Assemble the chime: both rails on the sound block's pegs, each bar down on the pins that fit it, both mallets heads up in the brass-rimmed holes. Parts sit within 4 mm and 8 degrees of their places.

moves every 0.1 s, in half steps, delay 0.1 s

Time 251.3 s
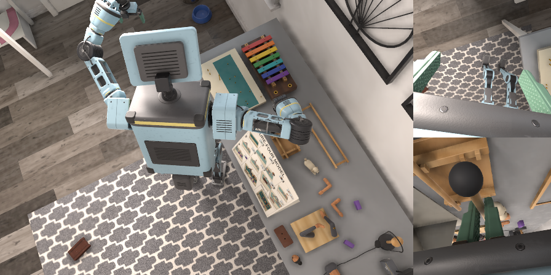C571 R556961394525579444591501542008e554865369 L354879534500600500600500490110e311857479

hold
R496484514510498504500e490494476
R493466531518498511500
R489454543526496516500
R488450551527496519500
R487454555529496519500
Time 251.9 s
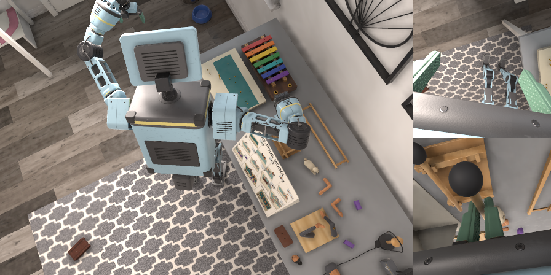C571 R554955400521587454590502544008e550863362 L354879534500600500600500490110e311857479

R487464557531496519500e482502463
R487472557531496519500e485510469
R487478555531496519500e488512476
R487484555529494519500e493514483
R487486557531496519500e494516487
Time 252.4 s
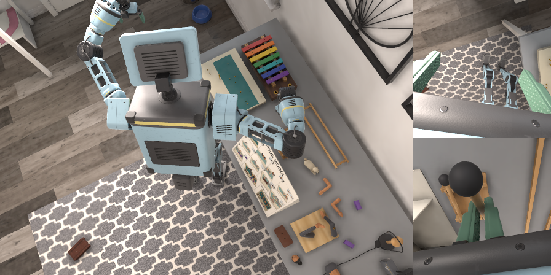C571 R550945415505598482587504549008e546863353 L354879534500600500600500490110e311857479

R485494558531496521500e497518491
R485496556531496519500e499522494
R485498556531496519500e501524496
R487496557531494519500e502524498
R487494557531494519500e504524501
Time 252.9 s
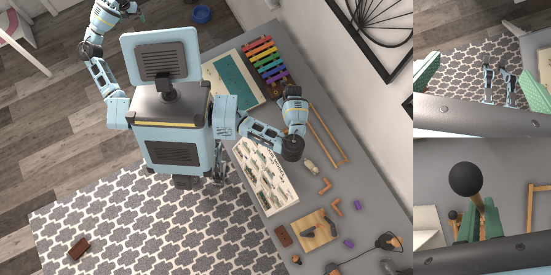C571 R547943431487599511584505554008e545868351 L354879534500600500600500490110e311857479

R487490557531496519500e504524501
R485488554531496519500e504526503
R485484554531496519500e503530505
R485480556531496519500
R487476555531496519500
